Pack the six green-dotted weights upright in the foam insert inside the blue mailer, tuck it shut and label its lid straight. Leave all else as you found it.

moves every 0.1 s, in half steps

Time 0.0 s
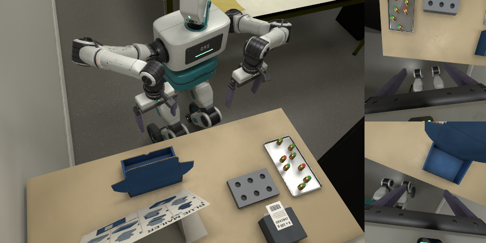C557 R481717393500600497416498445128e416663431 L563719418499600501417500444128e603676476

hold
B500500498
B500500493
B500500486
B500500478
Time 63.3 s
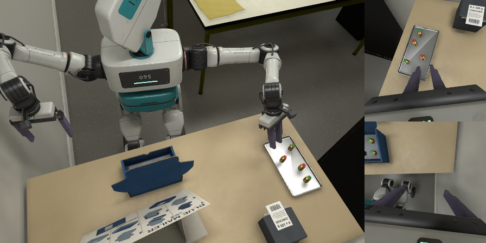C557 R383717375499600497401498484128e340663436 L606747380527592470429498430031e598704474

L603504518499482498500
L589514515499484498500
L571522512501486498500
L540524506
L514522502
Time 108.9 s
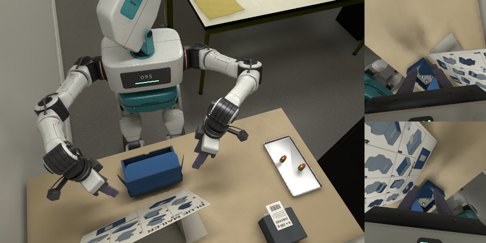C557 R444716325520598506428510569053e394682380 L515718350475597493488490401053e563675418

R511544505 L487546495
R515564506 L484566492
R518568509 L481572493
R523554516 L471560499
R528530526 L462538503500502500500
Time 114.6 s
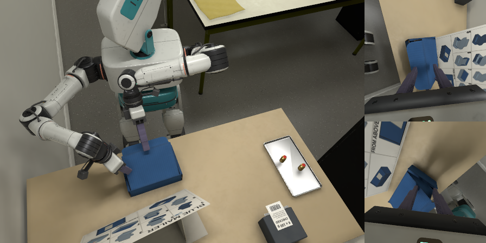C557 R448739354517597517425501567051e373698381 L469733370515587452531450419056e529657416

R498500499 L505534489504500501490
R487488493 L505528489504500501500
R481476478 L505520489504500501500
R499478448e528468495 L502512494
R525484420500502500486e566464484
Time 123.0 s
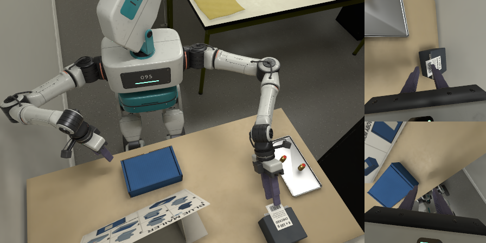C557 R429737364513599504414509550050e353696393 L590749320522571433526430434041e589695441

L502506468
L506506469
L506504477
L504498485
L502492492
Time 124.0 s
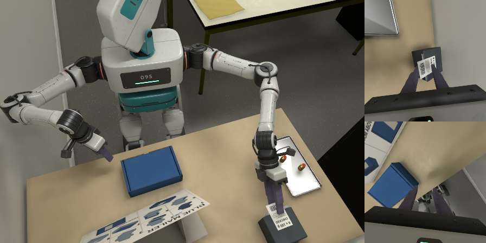C557 R429737364513599504414509550050e353697393 L591747313521571433526430434041e586694435

L500498500
L502498501500500500460
hold
hold
hold
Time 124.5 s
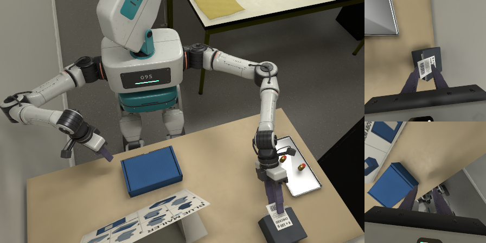C557 R429737364513599504414509550050e353697393 L591747313521572434526431433030e586694435

L503498495
hold
hold
hold
R487488495495490503500 L500494500e498490501
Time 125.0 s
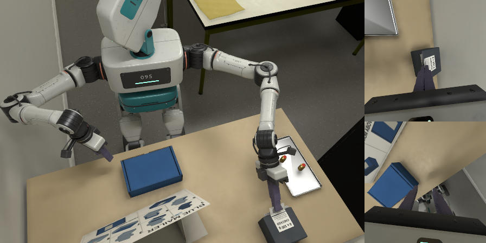C557 R429737364513599504414509550050e353697393 L591746313521571432526429434000e586694435

R471472492493480504500 L501480498e494482498
R461460492490476506500e488482513 L499460498500500500500
R455456490488472507500e484466523 L498448501
R453456490488472507500e480462528 L491432512
R457460491488474507500e483470525 L479428524
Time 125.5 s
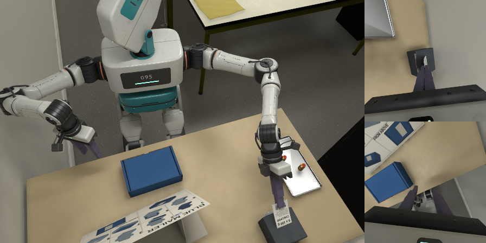C557 R418727362508600496404509527050e350690398 L590734313521571433526430434000e585689435

R467470493492480506500e490482516 L447450530
R481482495495488503500e495486511 L417482534
R491492496498494501500 L402498536
L399500538
L399502538
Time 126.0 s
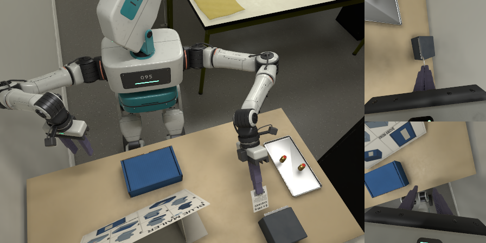C557 R413722361506600492402507516050e348687401 L568727323522571433526429434000e585684438

L399504538
L397502537
L397502537
L397502537e466472471
L397502537e459468467
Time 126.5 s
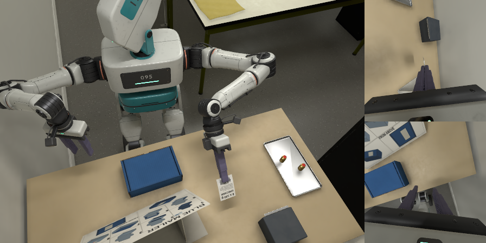C557 R413722361505600492402507516050e348687401 L540728334522571432526429434000e578678431

L397502537e454470463
R500500500 L397504537e447474459
L400504536e442476460
L400504536e436476461
L397504537e430476461
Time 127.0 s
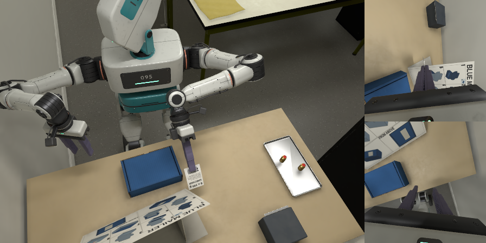C557 R413722361505600492402507516050e348687401 L511729344522571433526429434000e563671420

L397504537500502500500e423478463
L398502535e418480466
L397502537e412482471
L397502537
L400502536
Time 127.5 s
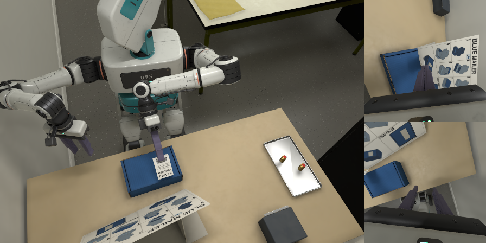C557 R413722361505600492402507516050e348687401 L483729355521571432525429434000e538665412

L411506533
L427510526
L459516516
L484520506
L498514501
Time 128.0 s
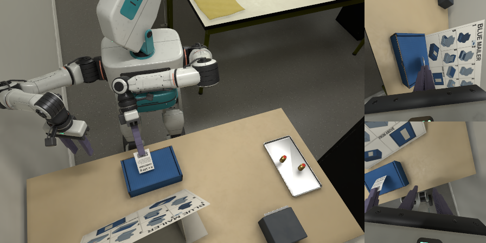C557 R413722361505600492402507516050e348687401 L467733361521571433525429434000e522666409

L500506500
hold
hold
hold
L501514496
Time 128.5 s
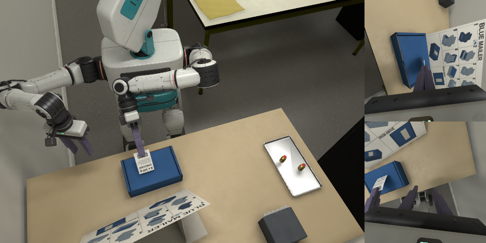C557 R413722361506600492402507516050e348687401 L467734361521571432525429434000e522666409

L504530493
L504538491
L503536490
L501536496
L499534502
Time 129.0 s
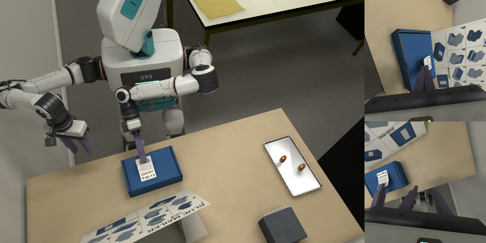C557 R413722361506600492402507516050e348687401 L468744359521571433525429434000e521670406

L499528504
L499518502500500500514
L501506496500500500512
L502496492502502501520
L502492492
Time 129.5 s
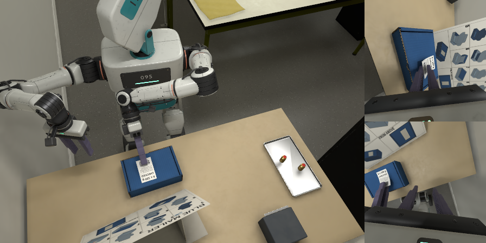C557 R413722361506600492402507516050e348687401 L468746358521571433525430433012e521672405

L502492494500500500500
hold
hold
hold
hold
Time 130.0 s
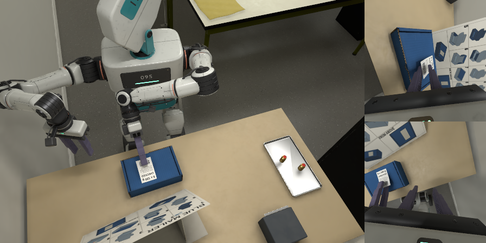C557 R413722361506600492402507516050e348687401 L468746358521571433525430433020e522672405

hold
L496500515
L492500531
L488494538
L490488530500500500487
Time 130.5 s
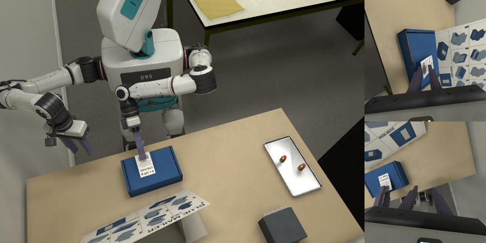C557 R413722361506600492402507516050e348687401 L466745364520571433525430434020e520671406

L506492485500498500500
L523500436500498500480
L528510416
L526514422
L520516439
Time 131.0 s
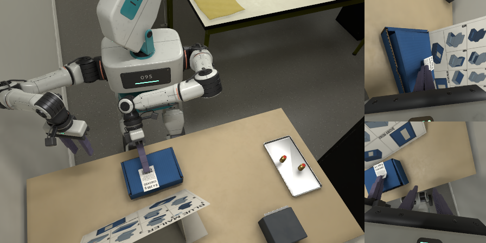C557 R413722361506600492402507516050e348687401 L471746348521571433526430434000e525674405

L516518453
L508524475
L501522496
L496504509
L493496519
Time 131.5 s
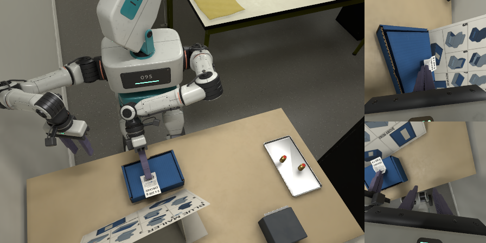C557 R413722361506600492402507516050e348687401 L473748344522570432525429434000e525676404

L488496532e492486506
L486502538
L491514529
L495516513
L494506515
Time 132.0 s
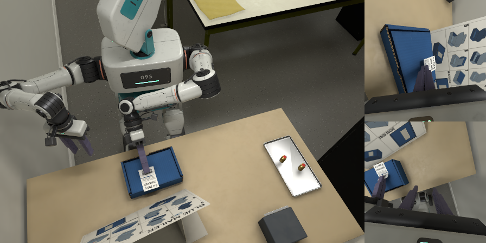C557 R413722361506600492402507516050e348687401 L471748350522569431525428435000e523674404

L492496523
L488498532
L487504536
L489514526
L495516511
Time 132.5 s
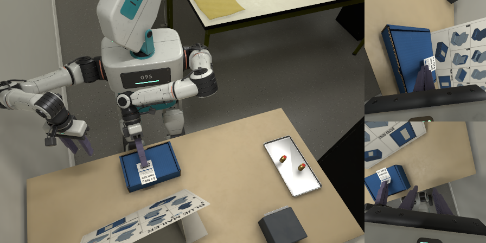C557 R413722361506600492402507516050e348687401 L468748357522569431525428435000e521673405

L498508506
L499496504
L499488502
L500482500
L500490500
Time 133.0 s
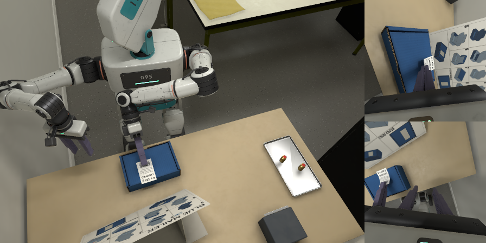C557 R413722361506600492402507516050e348687401 L468746357521571433525429434000e521672405

hold
hold
R520508495502494492494
R540520490502486486485
R554528485503482480500
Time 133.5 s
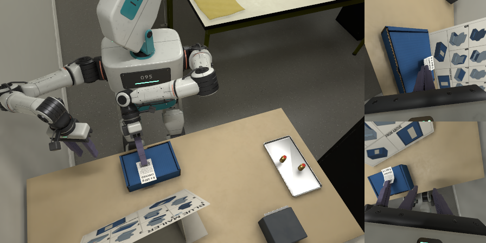C557 R419725360513599494401514509045e349688400 L468746357521571433525429434000e521672405

R562532485504480476477
R566532484503478474500
R568532485503478474491
R566530484503478474500
R564530484503478472492
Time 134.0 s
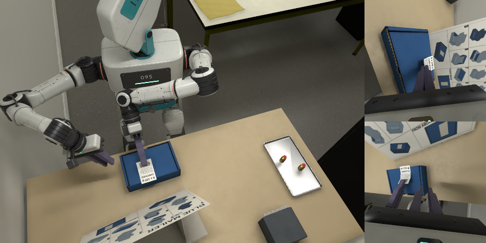C557 R438733356537593503408537490011e352695394 L468746357521571433525429434000e521672405

R564532484503478472500e515526483
R564532484503480474489
R564530484503480474500
R560532485502480476500
R542536488500486484500
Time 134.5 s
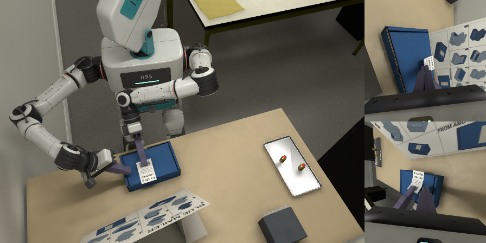C557 R455742352556581516423558474000e359704388 L468746357521571433525430434000e521672405

R522538493501492490500
R509530498
R502518501
R499510502
hold
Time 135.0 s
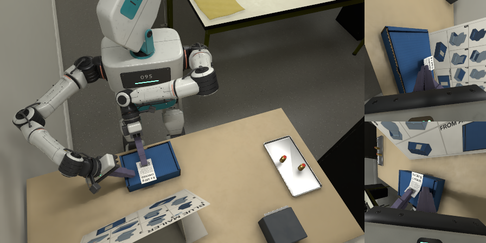C557 R457746351559579517426561472000e360708387 L468746357521571433525429434000e521672405

hold
hold
hold
L500496500
L501492496
L501490496
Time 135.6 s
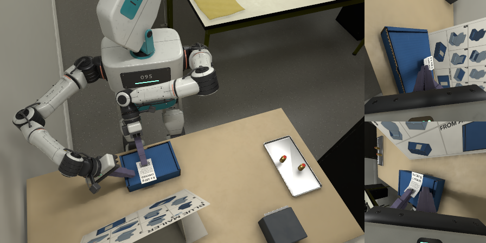C557 R457746351559579517426561472000e360708387 L468745357521571433525429434000e522672405

L502490494
L503492495
L504492493
L504492491
L504492491
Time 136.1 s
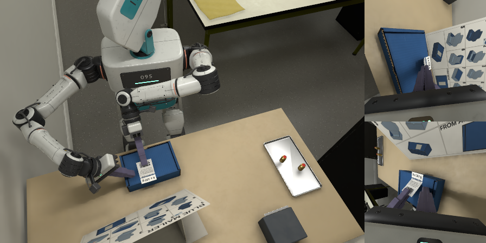C557 R457746351559579517426561472000e360708387 L469743355521571433525430434000e523671406

L504494493
L502492494
L502490494
L501486496
L501486498
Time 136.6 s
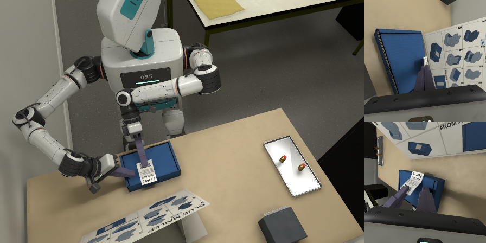C557 R457746351559579517426561473000e360708387 L469740354521571433525430434000e524670406

L501490498
L501490498
L501488498
L500490500
L500490500
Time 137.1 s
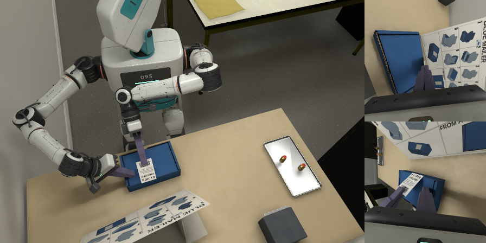C557 R457746351559579517426561473000e360708387 L469737354521571433525430434000e524669407

L500490500
L500490500
L500490500
hold
L501498498
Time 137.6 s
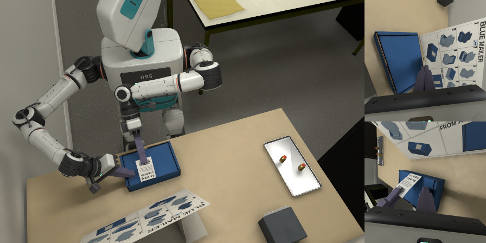C557 R457746351559579517426561473000e360708387 L469735354521571433525430434000e524668408

hold
L500500500
hold
hold
L495500519
L488500538
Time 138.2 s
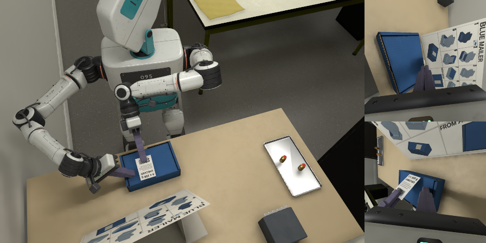C557 R457746351559579517426561473000e360708387 L468734357521571433525429434000e524667408

L483508549
L483518551
L491528529
L499538504
L501542496
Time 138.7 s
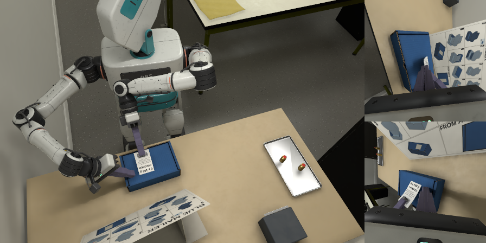C557 R457746351559579517426561473000e360708387 L466741364521571432525429434000e520668407

L499538498
L500530500
L499520502
L499510502
L500504500
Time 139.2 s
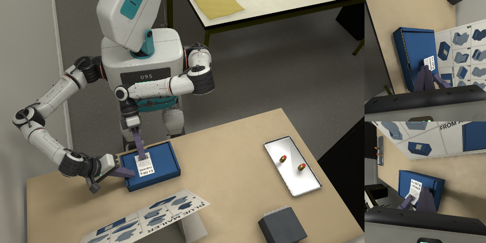C557 R457746351559579517426561473000e360708387 L466747365521571433525429434000e518671406

hold
hold
R512498503
R523488506
R547488510
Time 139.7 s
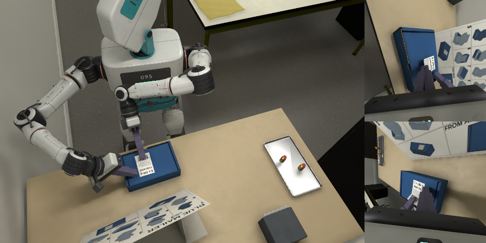C557 R461745352558579517425561473000e362708386 L466747365521571433525430434000e518671406

R561492514 L500500500
R555502512
R539510508e519496490
R519514505
R506512502
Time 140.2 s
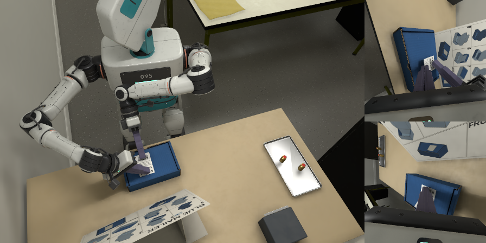C557 R471746354558580517425560473000e369706383 L466747365521571433525429434000e518671405

R501512502
L501500498500500500514
L501496496500500500512
L502492492499500502520
L503492490
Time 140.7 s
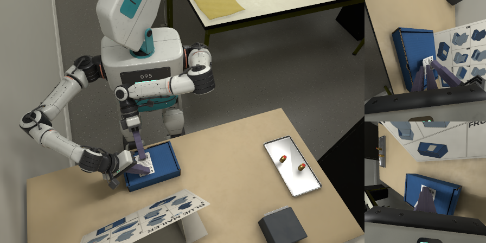C557 R471746354559579516425561473000e368707383 L466746364521571433526430434014e518671406

L502496494500500500500
L496496509
L491496527
L488494538
L489488543500500500515
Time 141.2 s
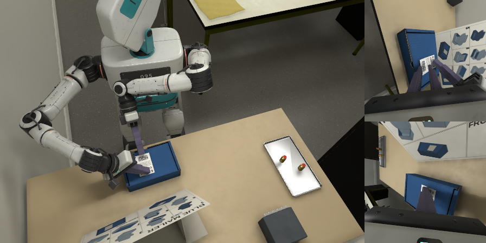C557 R471746354559579517425561473000e368707383 L464745370521571433526429434030e517669406

L502466546
L522446549504500501510e526464525
L549444542512500503500e562448539
L570452533519498505508e596460537
L582458526525498508500e617488528
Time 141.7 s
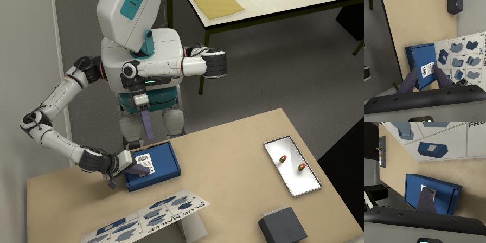C557 R471746354559579516426561473000e368708383 L475732382518578440528437428053e529660414

L584464520529500509505
L575468515527500507500
L563474512521498506500
L544482507515498504500
L528490505510498503500
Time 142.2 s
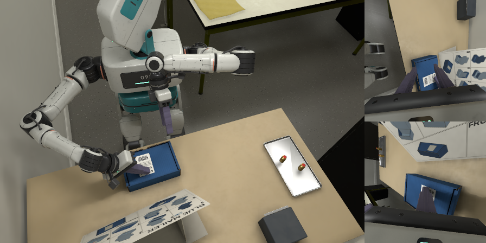C557 R471746354559579517425561473000e368708383 L491725386513589456532454417058e554663420

L514496502
L504500499500500500505
hold
hold
L501500498501500498496
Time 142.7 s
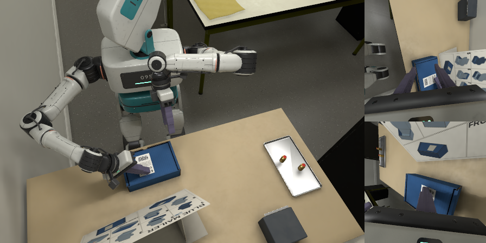C557 R471746354559579517425561473000e369708383 L492725386513589456532455417063e556664420

hold
hold
L500500500500500500507
hold
R499508504
R497500512
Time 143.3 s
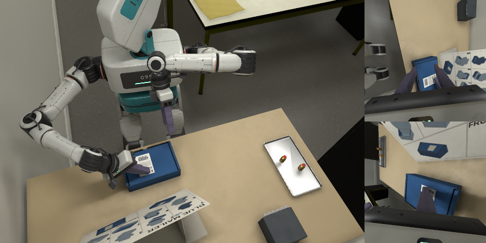C557 R471746354559579516425561473000e368708383 L492725386513589457531455417060e555664420

R492494525
R489496534
R488502532 L500500500
R493510521e484500506
R498514508e493498502
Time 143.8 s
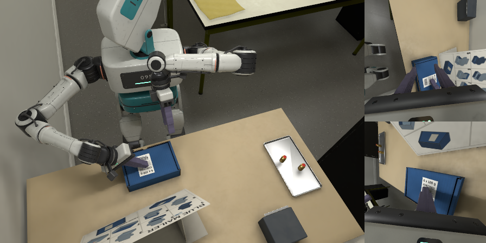C557 R469746361559579516425561473000e364707385 L492725386513589457531455417060e555664420

R499512504
R498510506
R496502514
R491494527
R488496536
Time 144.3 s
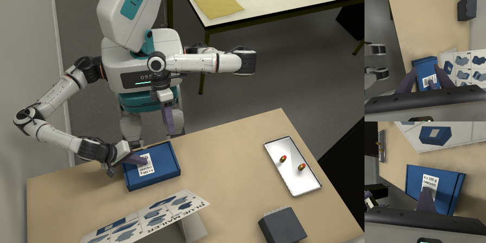C557 R468746365558580517425560473000e362707387 L492725386513589457531455416060e555664420

R489502534
R492510523
R498514508
R499512502
hold
hold
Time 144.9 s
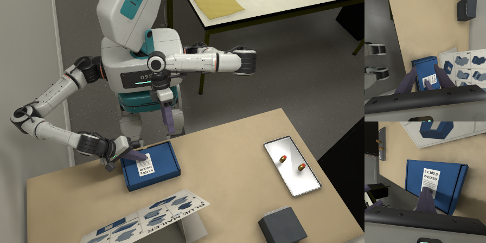C557 R467747369559579516426561473000e358707389 L492725386513589457531455417060e555664420

R496492501
R490470499500500506521
R471444491496500514500
R453432484493500519540
R441430480492500523530
